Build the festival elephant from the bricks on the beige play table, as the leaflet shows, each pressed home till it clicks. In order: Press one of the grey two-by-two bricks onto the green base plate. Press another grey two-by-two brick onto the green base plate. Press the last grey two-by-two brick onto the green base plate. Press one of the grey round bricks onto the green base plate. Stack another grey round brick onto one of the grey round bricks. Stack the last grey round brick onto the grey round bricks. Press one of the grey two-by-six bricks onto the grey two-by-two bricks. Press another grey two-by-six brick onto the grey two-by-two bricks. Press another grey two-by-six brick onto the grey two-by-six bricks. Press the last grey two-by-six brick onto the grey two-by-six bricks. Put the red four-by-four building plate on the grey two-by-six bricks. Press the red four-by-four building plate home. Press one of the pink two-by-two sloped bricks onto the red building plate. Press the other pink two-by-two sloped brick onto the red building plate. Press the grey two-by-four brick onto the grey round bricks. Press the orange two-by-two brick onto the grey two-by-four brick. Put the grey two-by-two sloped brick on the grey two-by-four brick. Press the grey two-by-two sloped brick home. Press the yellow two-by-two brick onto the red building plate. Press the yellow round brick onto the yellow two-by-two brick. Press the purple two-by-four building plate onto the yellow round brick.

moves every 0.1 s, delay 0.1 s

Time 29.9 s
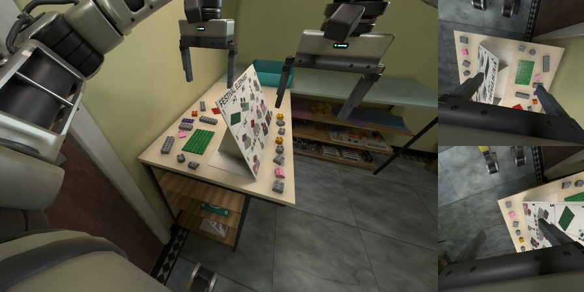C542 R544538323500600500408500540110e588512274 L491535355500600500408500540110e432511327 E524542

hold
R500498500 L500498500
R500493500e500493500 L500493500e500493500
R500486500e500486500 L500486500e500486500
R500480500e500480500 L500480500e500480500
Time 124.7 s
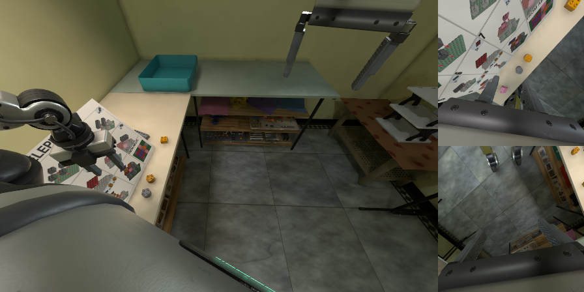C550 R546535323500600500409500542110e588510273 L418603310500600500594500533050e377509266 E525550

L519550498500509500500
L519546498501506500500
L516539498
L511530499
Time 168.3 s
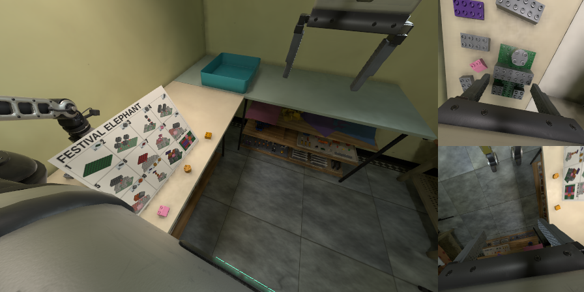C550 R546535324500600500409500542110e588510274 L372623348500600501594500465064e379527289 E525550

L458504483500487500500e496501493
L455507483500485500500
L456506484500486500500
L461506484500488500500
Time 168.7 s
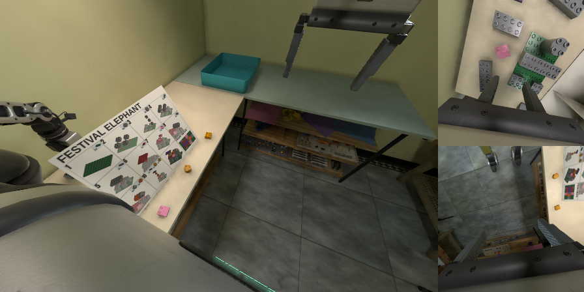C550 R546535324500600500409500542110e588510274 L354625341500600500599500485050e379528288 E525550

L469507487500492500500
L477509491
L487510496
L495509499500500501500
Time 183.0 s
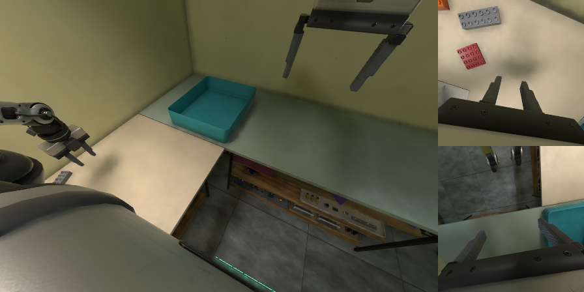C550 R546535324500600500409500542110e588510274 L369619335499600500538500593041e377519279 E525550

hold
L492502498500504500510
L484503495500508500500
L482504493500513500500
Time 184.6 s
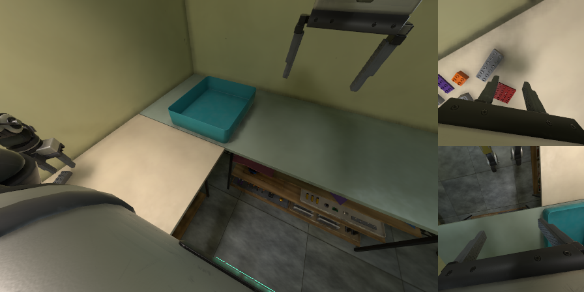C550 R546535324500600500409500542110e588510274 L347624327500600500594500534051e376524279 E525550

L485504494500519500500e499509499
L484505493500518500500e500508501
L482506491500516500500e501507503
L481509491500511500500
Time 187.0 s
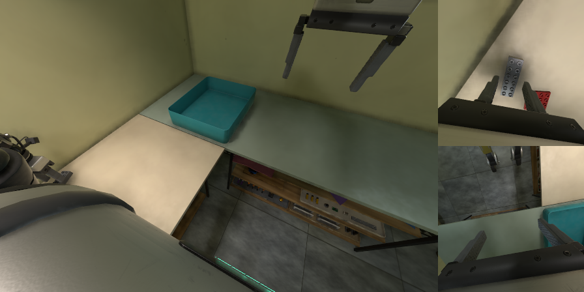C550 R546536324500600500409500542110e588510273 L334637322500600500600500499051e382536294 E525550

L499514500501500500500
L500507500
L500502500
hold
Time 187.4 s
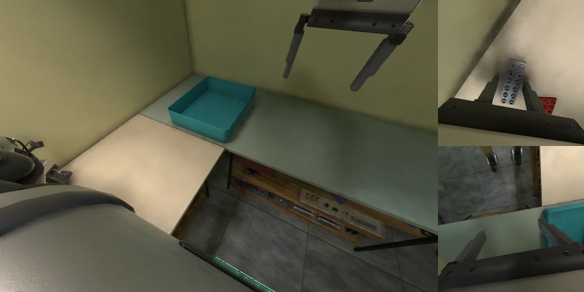C550 R546535324500600500409500542110e588510274 L333640321500600501600500499051e384540297 E525550

hold
L500500500500500500460
L500500500500500500460
L500500500500500500464
hold
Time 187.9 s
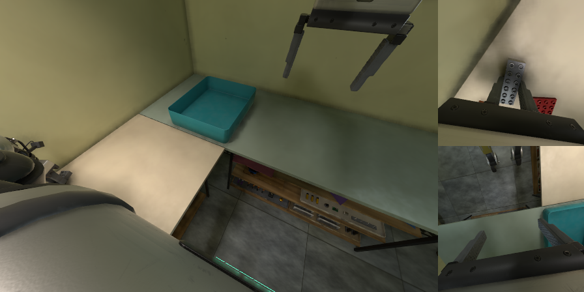C550 R546535324500600500409500542110e588510274 L333640322500600501600500499031e384540297 E525550

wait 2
L500488499
L501477496
Re500500500 L502474487500502499500e482469466
L503476477500505499500e486471465
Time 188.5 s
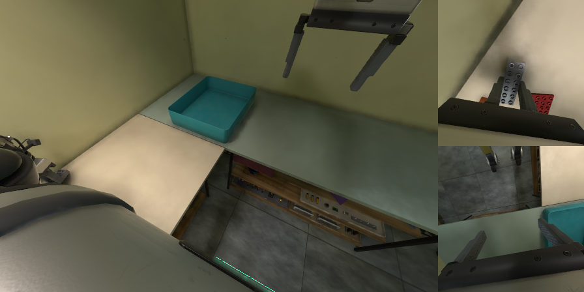C550 R546535324500600500409500542110e588510274 L334634320500600501600500499031e379531288 E525550

L506477465499510500500e490463462
L511478457500514500500e493461458
L511479451500516500500e497464457
L510479451500516499500
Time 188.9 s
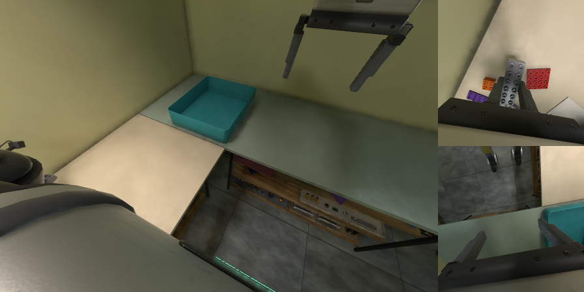C550 R546535324500600500409500542110e588510274 L337625305499600500599501483031e376516271 E525550

L509480454499516499500
L508481459499515500500
L506486467500510499500
L504490475500504499500
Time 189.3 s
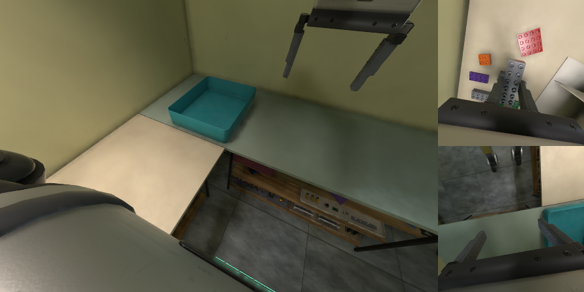C550 R546535324500600500409500542110e588510274 L340616286499600500592501462031e378506256 E525550

L502495486
L501499495
hold
hold
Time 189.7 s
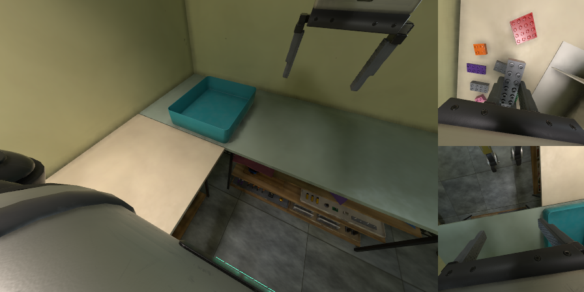C550 R546535324500600500409500542110e588510274 L341615281500600500592500460031e378504254 E525550

L500500500500501500500 B499500500
B492500499
L500499500500500500500 B480500498
B466500496
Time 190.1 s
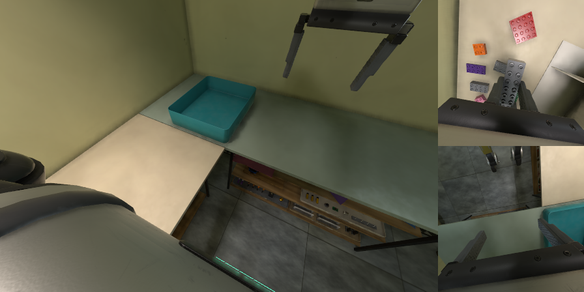C550 R546535323500600500409500542110e587510271 L341614281500600500591500459031e378504252 E525550

B454500494
B444500493
B439501493
B437501493
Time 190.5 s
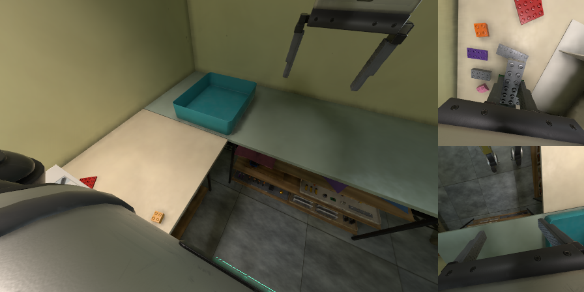C550 R546535324500600500409500542110e587510270 L341614281500600500591500459031e377504251 E525550

B440500493
B445500493
B454500494
B466500496
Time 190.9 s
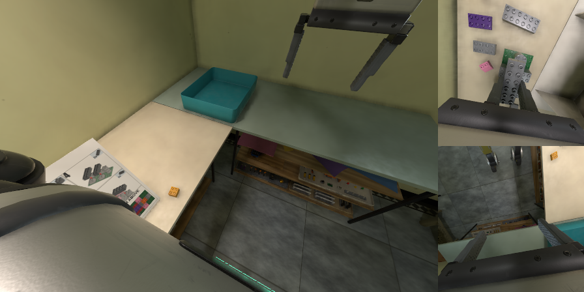C550 R546535324500600500409500542110e587510272 L341614281500600500591500459031e378504252 E525550

L500501501 B480500498
hold
hold
hold
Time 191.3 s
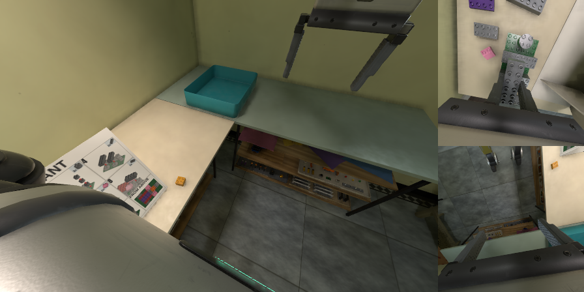C550 R546535324500600500409500542110e588510274 L341615281500600500591500459031e379504254 E525550

hold
hold
hold
hold
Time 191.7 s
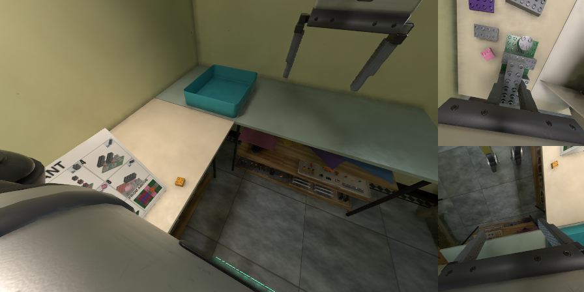C550 R546535324500600500409500542110e588510274 L341615281500600500591500459031e379504254 E525550

L500509500
L500517501
L500516502
L500510501
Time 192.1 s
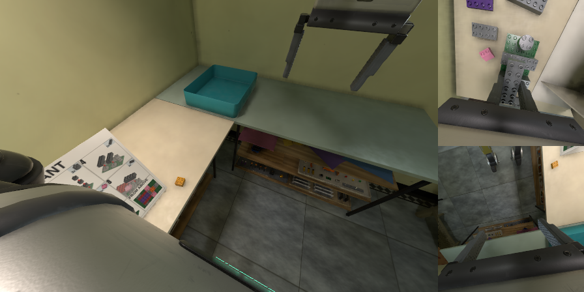C550 R546535324500600500409500542110e588510274 L341619281500600500591500459031e377508256 E525550

hold
hold
L500500500
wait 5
L501500501
hold
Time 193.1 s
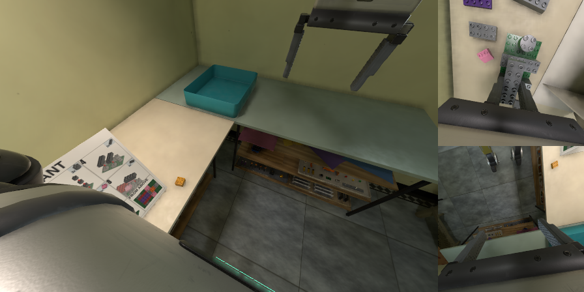C550 R546535324500600500409500542110e588510274 L341621282500600500591500459031e377508256 E525550

hold
hold
L500513500500501500500
L501524500
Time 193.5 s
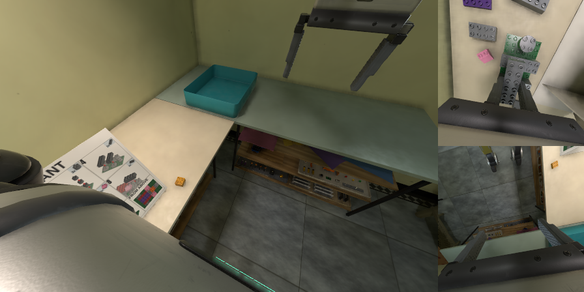C550 R546535324500600500409500542110e588510274 L341621282500600500591500459031e376510257 E525550

L501520501500501501500
L500508501
L500502500
L499501500
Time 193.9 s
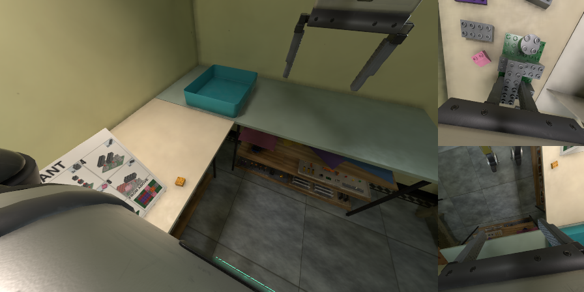C550 R546535324500600500409500542110e588510274 L342628282499600500591501458031e375513259 E525550

hold
hold
L499501500
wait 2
L499500500
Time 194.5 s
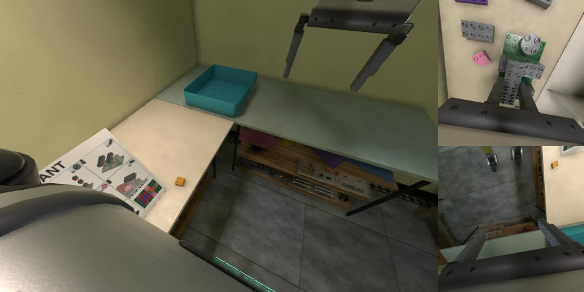C550 R546535324500600500409500542110e588510274 L341628282500600500591501458031e375514258 E525550

L498500499500499499500
L498500499
hold
L499501500
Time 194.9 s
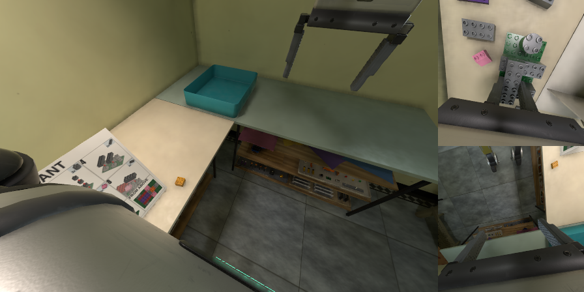C550 R546535324500600500409500542110e588510274 L341628282500600500591500459031e375514258 E525550

hold
L500502501
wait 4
L501500500500500501500
L501499501
L501499501
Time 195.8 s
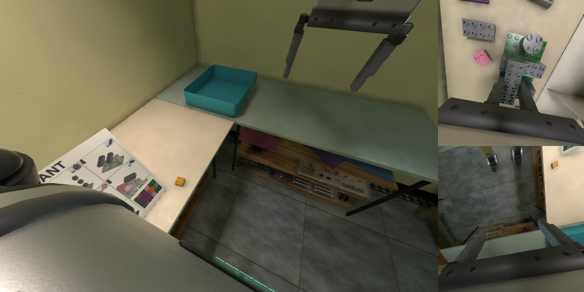C550 R546535324500600500409500542110e588510274 L341628282500600500591500459031e375514258 E525550

L502500501
L501501500
L500502499
hold
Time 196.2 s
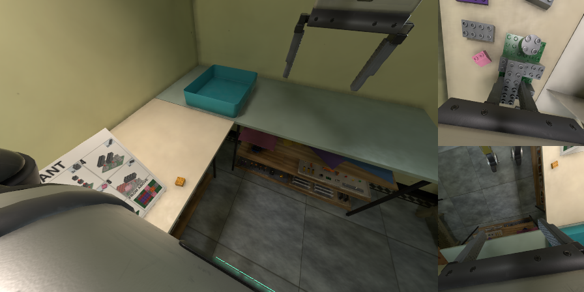C550 R546535324500600500409500542110e588510274 L341628282500600500591500459031e375514258 E525550

hold
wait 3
L500500499
L499499499499501500500
hold
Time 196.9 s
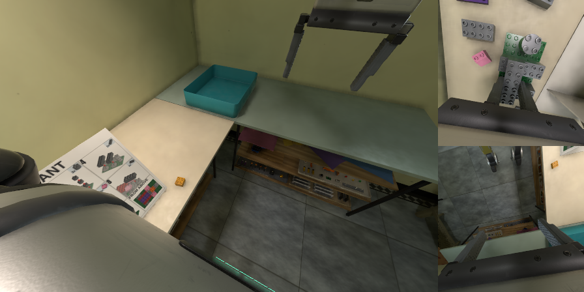C550 R546535324500600500409500542110e588510274 L341628282500600500591500459031e375514258 E525550

hold
L500500499
L500501499
hold
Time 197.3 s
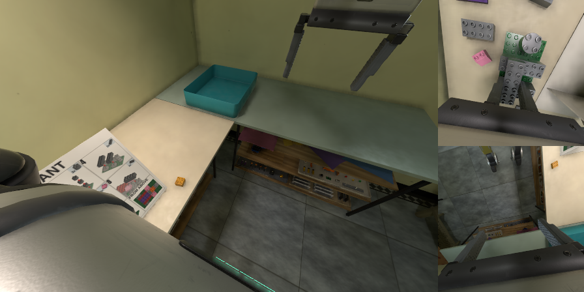C550 R546535324500600500409500542110e588510274 L341628282500600500591500458031e375514258 E525550

L500501500
hold
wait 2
L500500501500499500500
L500499502
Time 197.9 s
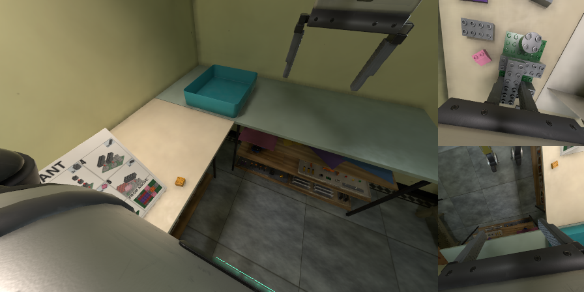C550 R546535324500600500409500542110e588510274 L341628282500600500591500459031e375514258 E525550

L500500501
L500502500
hold
hold
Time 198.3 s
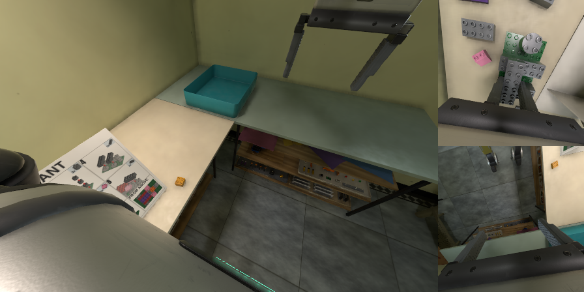C550 R546535324500600500409500542110e588510274 L341628282500600500591500459031e375514259 E525550

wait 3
L500507500
L500511500501500500500
L500511500
L500510500
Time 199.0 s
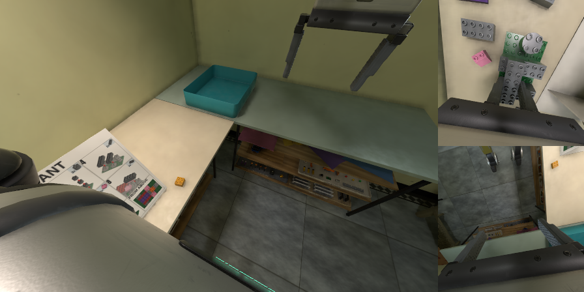C550 R546535324500600500409500542110e588510274 L340629282500600501591501459031e374515258 E525550

hold
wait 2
L500505500
L500502500499500500515
L500501500499500500510
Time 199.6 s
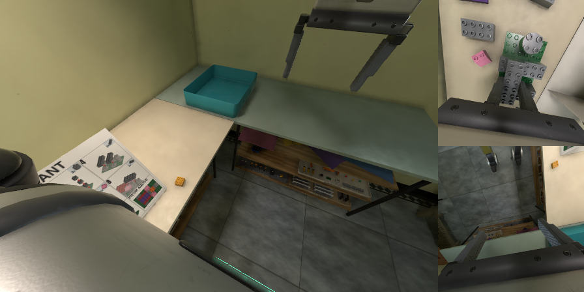C550 R546535324500600500409500542110e588510274 L341629282500600501591500459042e375515258 E525550

L500500500500500500500
L499499500
L500498500500500500540
L500490500500500500540
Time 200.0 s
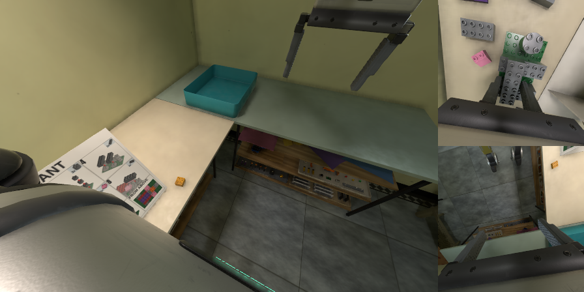C550 R546535324500600500409500542110e588510274 L341629282500600501591500459045e375515258 E525550

L502481502500500500540
L507483512500501500534
L512492526500502500500
L517499539500503500500
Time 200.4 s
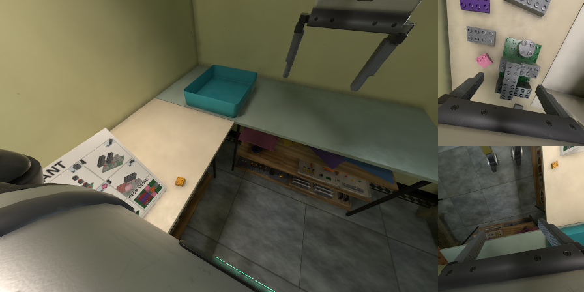C550 R546535324500600500409500542110e588510274 L344623287500600501591501458110e376509261 E525550

L521503546500504500500
L522504549500505500500
L521505549500505500500
L520504546500504500500
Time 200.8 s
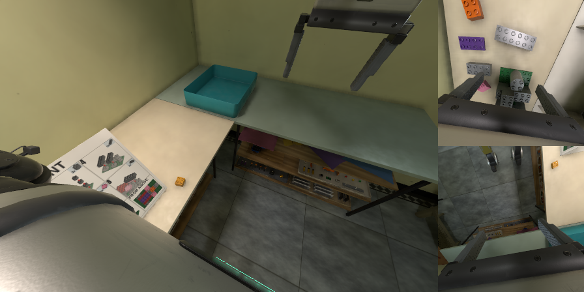C550 R546535324500600500409500542110e588510274 L352624307500600501588501452110e377510273 E525550

L518503542500504500500e501512518
L513505534
L509509525
L504511512
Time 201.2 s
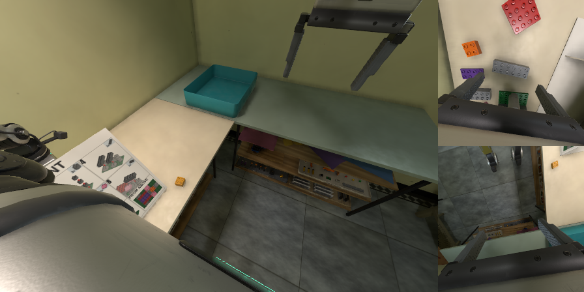C550 R546535324500600500409500542110e588510274 L358626322500600500586500449110e378516280 E525550

L501511504
hold
hold
L500500499
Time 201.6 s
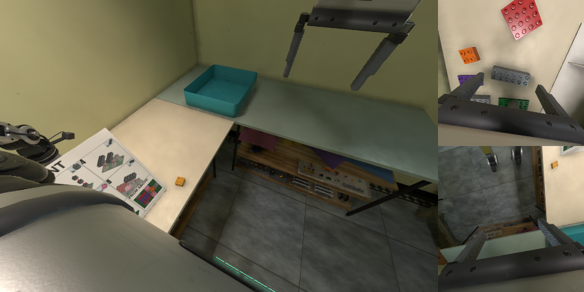C550 R546535324500600500409500542110e588510274 L359629323500600501586501449110e378518282 E525550

hold
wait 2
L499511499
L499521498
L499524499
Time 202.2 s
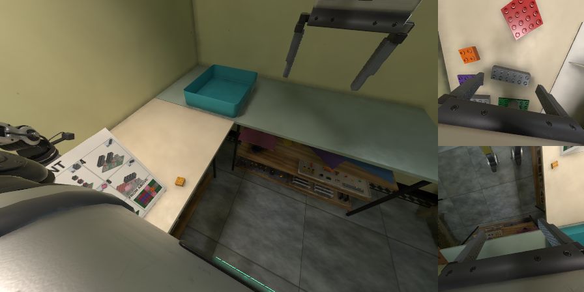C550 R546535324500600500409500542110e588510274 L358632322500600500586501449110e378521284 E525550

L499521499
L500515500
L500508500
L499503500500500500500
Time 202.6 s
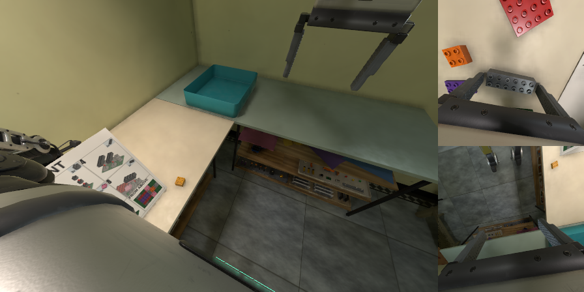C550 R546535324500600500409500542110e588510274 L358640322500600500586500449110e379525287 E525550

hold
hold
L501500500500500500460
L501500500500500500460
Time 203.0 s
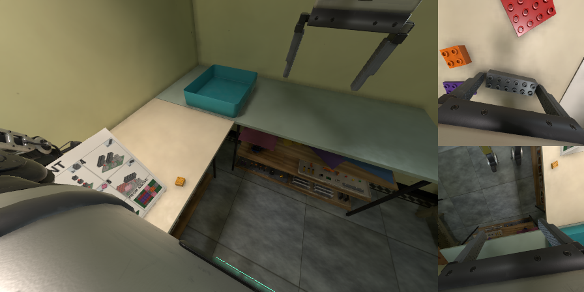C550 R546535324500600500409500542110e588510274 L358641322500600500586500449105e379526287 E525550

L500500500500500500460
L499500500500500500490
L500500500500500500490
L500500500500500500490
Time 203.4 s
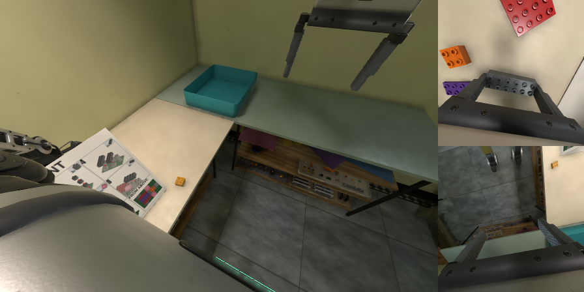C550 R546535324500600500409500542110e588510274 L358641322500600500586500449095e379526287 E525550

hold
hold
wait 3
L500487500
L499474500500501500500
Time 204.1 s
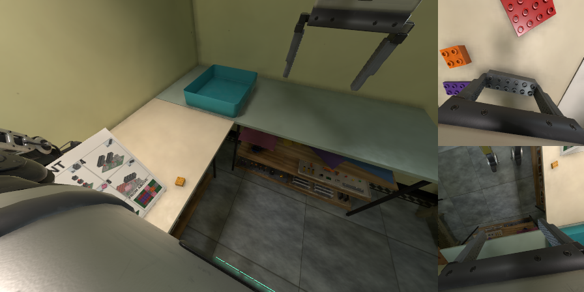C550 R546535324500600500409500542110e588510274 L358640322500600500586500449095e379524286 E525550

L498467497500505500500
L499469494499510499500
L498475491499515499500
L497483489500517500500
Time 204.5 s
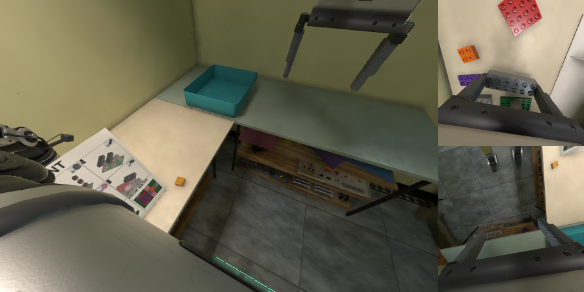C550 R546535324500600500409500542110e588510274 L357627321500600500580500440095e378515279 E525550

L497488487500518500500
L497489486500518500500
L497490485500518500500
L496492484500518500500e498495483
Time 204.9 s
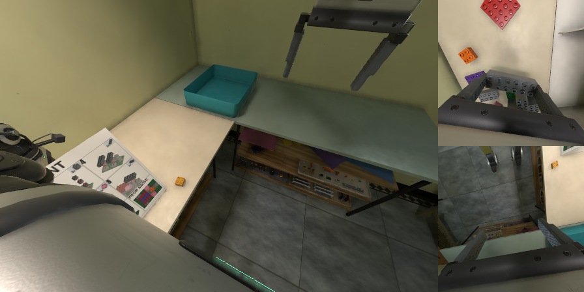C550 R546535324500600500409500542110e588510274 L356622315500600500561500421095e378510274 E525550

L497495484500519499500
L497496483500518499500
L497496482500518500500
L496496481500518500500
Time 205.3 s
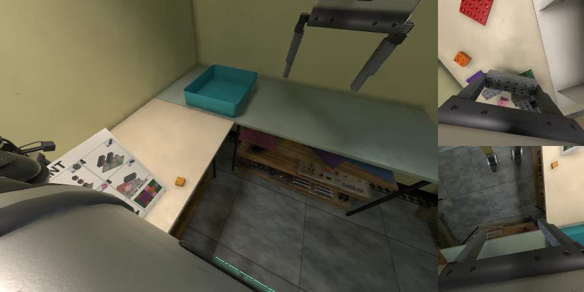C550 R546535324500600500409500542110e588510274 L355619308501600500538500407095e377508266 E525550

L496497481500518500500
L495498481499518500500
L495499482500519500500
L495500482500519500500
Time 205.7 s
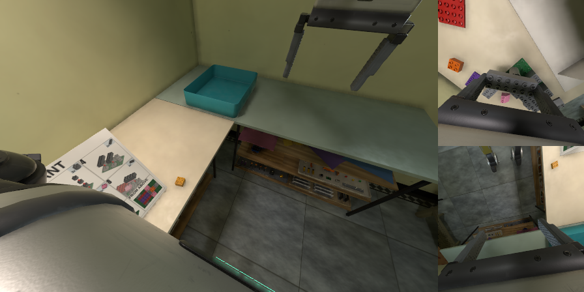C550 R546535324500600500409500542110e588510274 L353618300500600500512500401095e377507260 E525550

L495500482500518500500
L496499482500518500500
L497499482500518500500
L497498482500518500500
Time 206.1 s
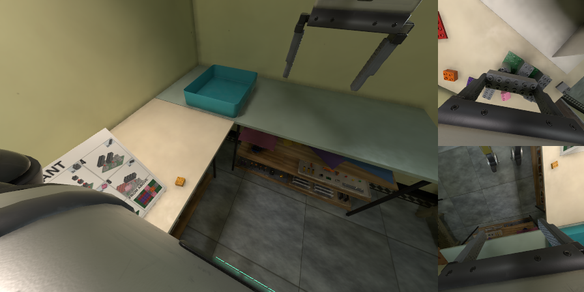C550 R546535324500600500409500542110e588510274 L351618292500600500484500401095e377507253 E525550

L497498480500517500500
L496499478500515500500
L495502477500510500500
L496505479
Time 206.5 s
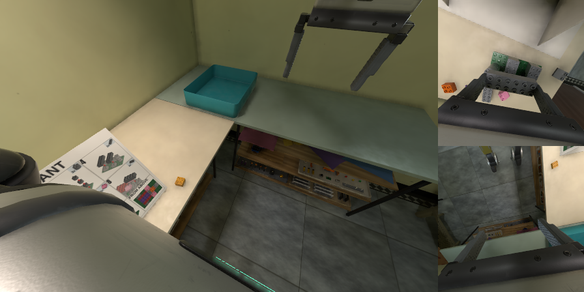C550 R546535324500600500409500542110e588510274 L350618283500600500461500408095e378508246 E525550

L497507486499501500500
L499507495
hold
L500502500
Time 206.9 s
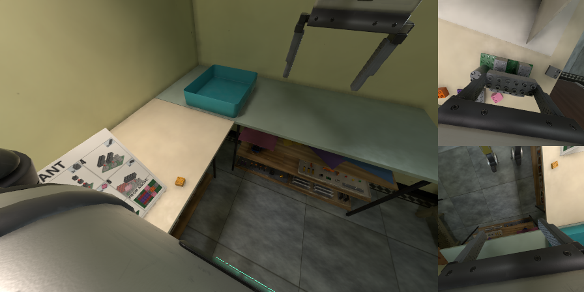C550 R546535324500600500409500542110e588510274 L349620279501600500459500409095e378509244 E525550

hold
L500500500
hold
hold
L499506501501500500500
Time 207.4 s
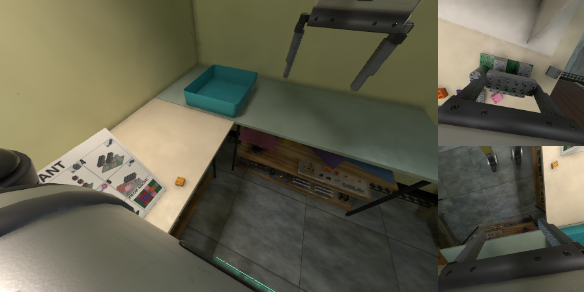C550 R546535324500600500409500542110e588510274 L349621279500600499459500409095e378509245 E525550

L499513501
L499517502
L499516501
L499511501
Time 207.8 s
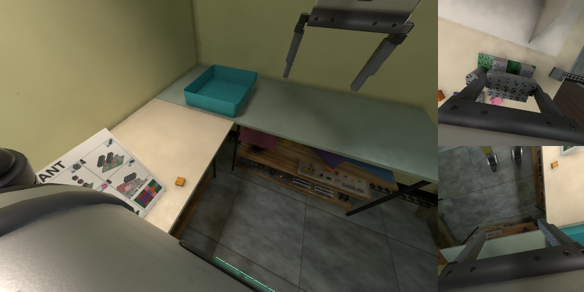C550 R546535324500600500409500542110e588510274 L348627279501600500459501409095e377514246 E525550

L499506500
L499503500
L498502501
hold
